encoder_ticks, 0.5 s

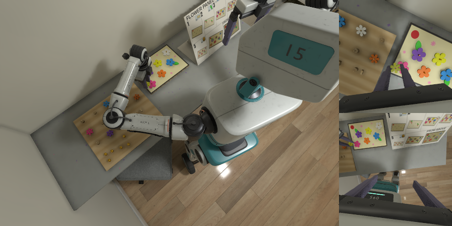R joints 140 25 -81 90 140 -115 81, 290 -93 373, 0 0 -100, 0 -100 0, 128. L joints 87 61 -77 106 -88 101 -87, 438 307 60, 0 0 -100, 73 -68 0, 34. Torso joints 384. Base. Camera -86 390 930, 33 -13 -94, -43 -90 -2
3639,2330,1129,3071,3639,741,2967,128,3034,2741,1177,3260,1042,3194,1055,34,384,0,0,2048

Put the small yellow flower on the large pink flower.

3639,2330,1129,3072,3639,741,2967,128,3019,2687,1168,3252,1020,3177,1081,25,384,0,0,2048
